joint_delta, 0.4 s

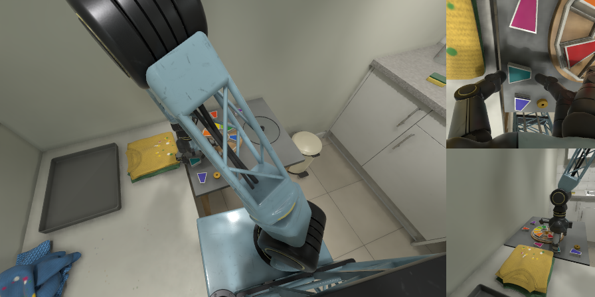R joints -49 33 -27 129 30 25 82, 503 208 43, 0 -4 -100, 11 -99 4, 58, tips 0 -42 176, 30 125 157, 0 40 178, -30 122 159. Torso joints 505. Camera 9 187 824, 55 -13 -83, -23 -97 0

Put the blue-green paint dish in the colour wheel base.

R511510514501508487488501t500500500i500500500m500500500r500503497
